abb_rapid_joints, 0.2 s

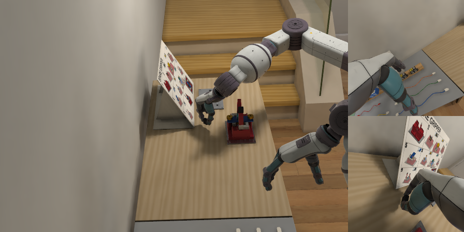R joints 139 51 -110 98 59 -84 102, 843 -353 47, 0 0 -100, 63 -77 0, 6, tips 21 38 153, 24 75 155, 9 53 84. L joints 97 64 -11 117 74 -113 32, 614 432 349, 0 0 -100, -100 0 0, 119, tips 21 14 152, 30 -130 154, 6 -130 154. Torso joints 285. Base. Camera 872 1468 1257, 5 -84 -54, -100 -2 -7
T_ROB_R: MoveAbsJ [138.7,50.7,-110.5,98.2,59.5,-84.4,101.8], vmax, fine, tool0;
T_ROB_R: g_MoveTo 5.8;
T_ROB_R: Set_thumb [21.3,38.1,152.9];
T_ROB_R: Set_index [23.8,75.2,154.7];
T_ROB_R: Set_middle [9.0,53.3,84.0];
T_ROB_L: MoveAbsJ [97.1,63.8,-11.2,116.7,74.2,-113.4,31.6], vmax, fine, tool0;
T_ROB_L: g_MoveTo 119.0;
T_ROB_L: Set_thumb [21.4,13.5,151.9];
T_ROB_L: Set_index [29.9,-129.6,153.6];
T_ROB_L: Set_middle [5.8,-130.1,154.5];
Set_torso [285.3];
Set_base [0.0,0.0,0.0];

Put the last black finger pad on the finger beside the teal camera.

T_ROB_R: MoveAbsJ [141.3,53.8,-108.7,101.6,60.7,-83.5,94.2], vmax, fine, tool0;
T_ROB_R: g_MoveTo 0.0;
T_ROB_R: Set_thumb [23.3,53.7,148.9];
T_ROB_R: Set_index [26.5,59.7,149.3];
T_ROB_R: Set_middle [9.0,53.4,80.0];
T_ROB_L: MoveAbsJ [97.0,63.9,-11.2,116.8,74.2,-113.4,31.6], vmax, fine, tool0;
